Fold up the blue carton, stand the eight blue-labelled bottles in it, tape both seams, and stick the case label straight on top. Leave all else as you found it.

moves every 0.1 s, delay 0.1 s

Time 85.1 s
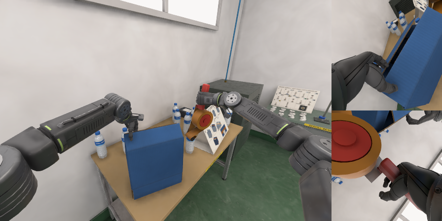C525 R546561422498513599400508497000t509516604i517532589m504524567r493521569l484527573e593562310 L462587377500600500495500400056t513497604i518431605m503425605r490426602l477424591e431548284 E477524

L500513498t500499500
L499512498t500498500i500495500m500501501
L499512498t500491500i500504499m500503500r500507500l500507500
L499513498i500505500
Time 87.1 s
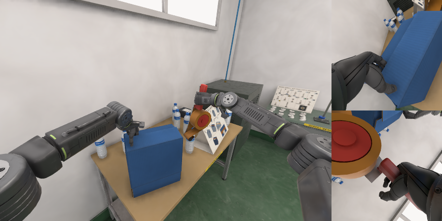C524 R542561423501514599400508500000t509516604i517532589m504524567r493521569l484527573e592562312 L462594377500600499494499400050t510494604i518434605m504428605r490428602l477427592e430553285 E477524

R470502498e491486506 Li500502500l500511500
R474499495498502502500
R478497493 Lt502498500i500491500m500497500r500491500l500499500
R480496491 Ll500489499
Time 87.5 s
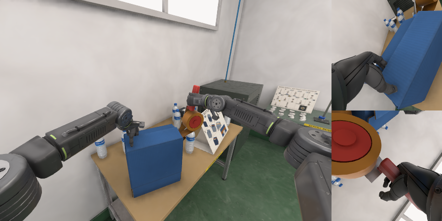C525 R533562422504516599400505503000t509516604i517532589m504524567r493521569l484527573e589558313 L462594377500600499495499400050t511496604i518437605m504430605r490437603l477436592e430553285 E477524

R482492492499500499500
R485486494500500498500 Lt502499501
R488480495500500498500 Lt502498501i500502500m500502501r500509500l500502501
R490477496500500499500i500497496 Lt502499501i500492500m500498501r500500499l500501501
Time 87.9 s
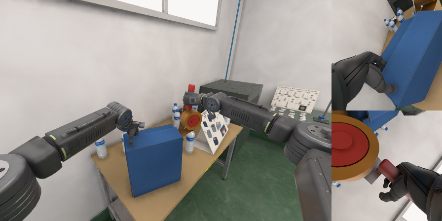C524 R529560421505514599400509503000t508514604i516530588m504524567r493521569l483527573e588555314 L462595377500600499495499400051t510495604i517435605m504428605r490427603l477425591e430554285 E477524

R491475496500500499500t501507500 Ll500499500
R492475496500500499500
R491476496500500499500e494489502
R490477496500501498500e494488501
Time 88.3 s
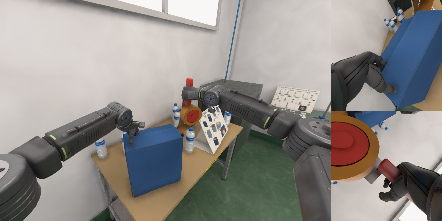C524 R527552420505512599401513503000t509515604i517530586m504524567r493521569l483527573e587552314 L462594377499600499495499400051t509495604i517434605m503428605r490427602l477425592e430554285 E477524

R488479496500501496500e493488501
R485481495501501494500e492489502
R484484494502500493500e493490501
R482486493503500493500
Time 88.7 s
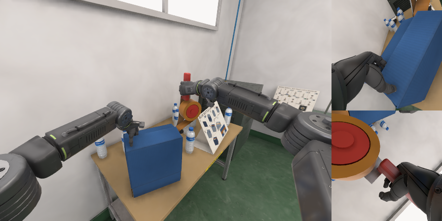C524 R523545419506509599402520504000t509515604i517530586m504524567r493521569l483527573e585548315 L462594377499600499495499400051t510495604i517434605m504428605r490426602l477424592e430553285 E477524

R482489493503500492500
R482492493502500493500
R482496493502500493500
R482498493502500493500
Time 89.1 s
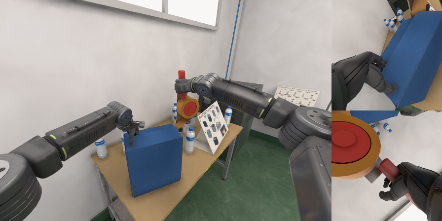C524 R518542416506505600404529505000t509516604i517531587m504524567r493521569l483527573e582545316 L462594377500600499495499400051t510494604i517433605m504427605r490426602l477424592e430553285 E477524

R482499492502500493500
R481500492502500493500
R481500492502501493500
R481500493503501493500
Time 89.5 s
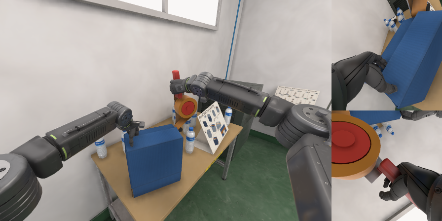C525 R513541414507501600407537506000t509516604i517531587m504524567r493521569l483527573e580544316 L462594377500600499495499400056t511496604i517427605m504427605r490426602l477424592e430553285 E477524

R481501493503500493500
R481501493503500493500
R481501493502500493500
R481500492502500494500
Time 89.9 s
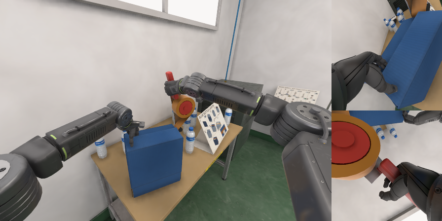C525 R507542412507496600411546508000t509516604i517531587m504524567r493521569l483527573e578543317 L462594377500600499495499400056t511496604i517427605m504427605r490426602l477424592e430553285 E477524

R481501492502500494500
R482502493502500495500
R482504493502501495500
R482505493502501495500
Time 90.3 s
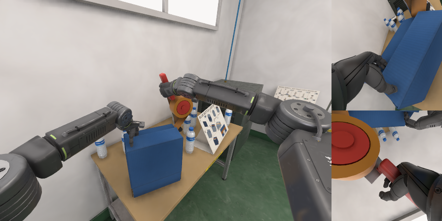C525 R502542410506492600416553509000t509516604i517530586m504524567r493521569l483527573e575541318 L462594377500600499495499400057t511496604i517427605m504428605r490426602l477424592e430553285 E477524

R482506492501501495500e490497503
R482506493501500496500e490497503
R481505492501500497500e490497503
R480505492501500497500e488498504
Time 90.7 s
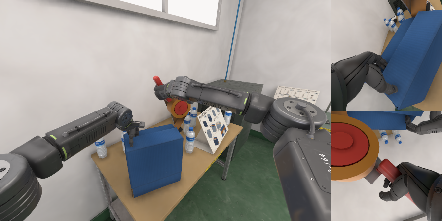C525 R497544408505489599420559511000t509515604i517530586m504524567r493521569l483527573e572540319 L462595377500600499495499400057t511497604i517427605m504427605r490426602l477424592e430554285 E477524

R479504492e488499504
R478503491499501500500e486498504 Lm500499500
R480502492i500497497 L498503501t503494500i500501500
R482501492499501502500t501507500 L497498503t504492501i500502500m500501500
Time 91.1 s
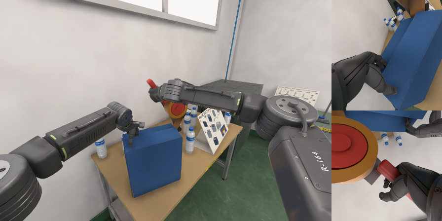C525 R491545406504486599424563512000t508514604i517529586m504524568r493521569l483528573e568540320 L462595377499600499495499400060t508499604i517427605m504427605r490426602l477424592e430554285 E477524

R487500494t501508500i500498497 L496489508502501499500t504488501i500504500
R492500495498501504500 L494479512
Ri500498497 L495479510t504496500i500498500m500499500
Rt500505500 L497484505t502503500
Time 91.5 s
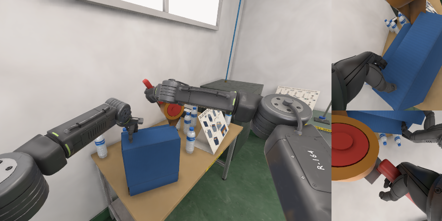C525 R488545404504486599424563512000t509516604i517529584m504524568r493521569l483528573e566539320 L461591379500600499494499400049t512491605i517430605m504428605r490426602l477424592e434553285 E477524

hold
Lm500499500
hold
hold
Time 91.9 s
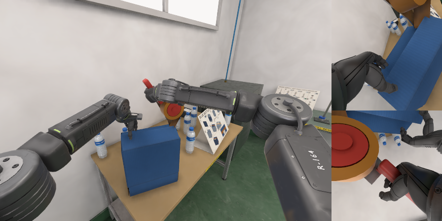C525 R488545404505487599423563512000t509516604i517529583m504524568r493521569l483528573e566539320 L461588380500600500494500400056t513495605i517427605m504427605r490426602l477424592e437552285 E477524

R499499498500500500500
hold
hold
hold
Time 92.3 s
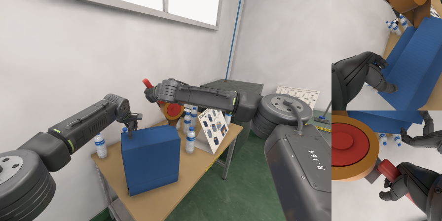C525 R488545404504487599424563512000t509516604i517529583m504524568r493521569l483528573e566539320 L461588380500600500494500400056t513495605i517427605m504426605r490426602l477424592e437552285 E477524

R500499499
R500500499499500502500 L500504495
R500502500499501503500 L503514491
R500504500499501504500 L504516490
L500503497
L497489504
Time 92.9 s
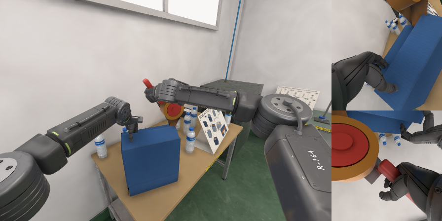C525 R488545404505487599423562512000t509516604i517529583m504524568r493521569l483528573e566539321 L462591379500600501494501400056t513495605i517427605m504426605r490426602l477424592e433553285 E477524

L496486505
L498491502
hold
hold
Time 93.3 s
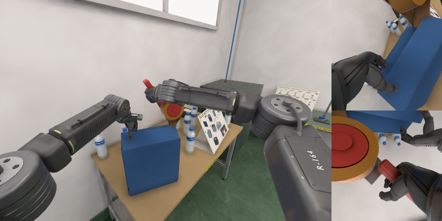C525 R488545404505487599422562512000t509516604i517529583m504524568r493521569l483528573e566539321 L461588381500600500494500400056t513495605i517427605m504426605r490426602l477424592e437552285 E477524

hold
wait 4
L499500499
hold
hold
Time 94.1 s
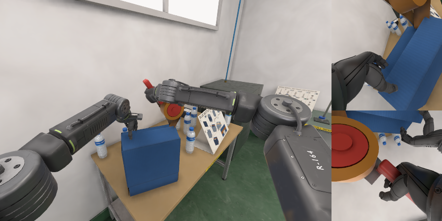C525 R488545404505487599422562512000t509516604i517529583m504524568r493521569l483528573e566539321 L461588381500600500494500400056t513495605i517427605m504426605r490426602l477424592e438552285 E477524

hold
R502500500
R505499501
R507498502 L497499499500501500500
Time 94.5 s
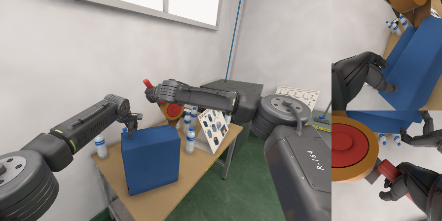C525 R488545404505487599422562512000t509516604i517529583m504524568r493521569l483528573e566539321 L461588381500600500494500400056t513495605i517427605m504426605r490426602l477424592e438552286 E477524

R509499503 L494499499
R510500503 L492500500500502500500
R511500504 L490500500500502500500
R510500504 L490500500500503500500
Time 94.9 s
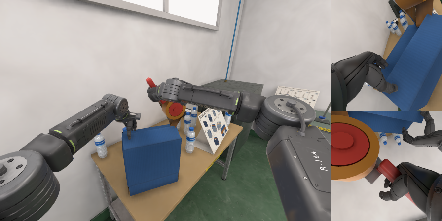C525 R491545405505488599422561512000t509516604i517529583m504524568r493521569l483528573e568539320 L459588381500600500492500400056t513495605i517427605m504426605r490426602l477424592e438553286 E477524

R510500504 L490500500
hold
hold
R501500500 Lt499498500
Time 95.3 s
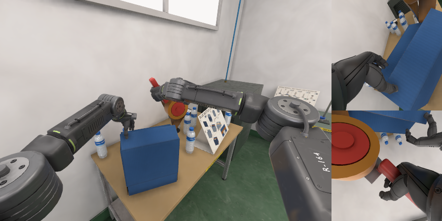C525 R494545407506488599422561512000t509517604i517530584m504524568r493521569l483528573e570540320 L456588382500600500490500400057t513496605i517427605m504426605r490426602l477424592e439553286 E477524

L499499497
Li501500500
Lt500497500
hold
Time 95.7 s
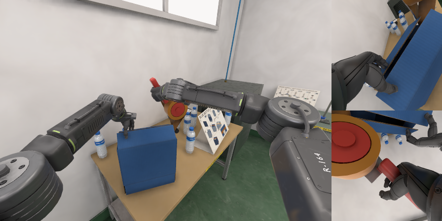C525 R494545407506488599421560512000t510518604i517530584m504524568r493521569l483527573e570540319 L456588382500600500490500400058t512497604i517426605m504426605r490426602l477424592e439553285 E477524

Rt499502500 Lt500497500
Lt500497500
R500500498 Lt500496500
Li500500501
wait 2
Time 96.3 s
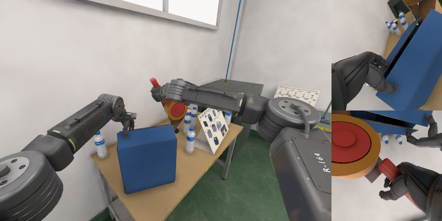C525 R494545407506487599421560512000t510517604i517530584m504524568r493521569l483527573e570540319 L456588382500600500490500400057t512495604i518426606m504426605r490426602l477424592e439553285 E477524

Li500501500
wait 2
R499498498 L499502497t500498500i500503499m500505500r500506500l500505500
L499504497t500499500i500503500
L499507498i500505500m500505500l499504500
L499508498i500505500m500504500l499502500
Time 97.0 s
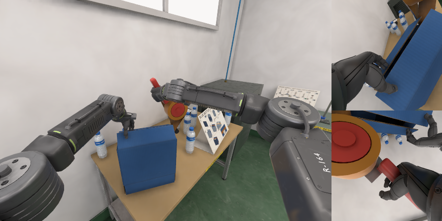C525 R494545407506488599421560512000t510517604i517530584m504524568r493521569l483527573e570540319 L456589382500600500490500400055t512496604i517428605m504429605r490432602l477430592e439553285 E477524

L499509498
L498510499t501492500r500503500l500503500
L498511499t501491500
L498511499i500502500
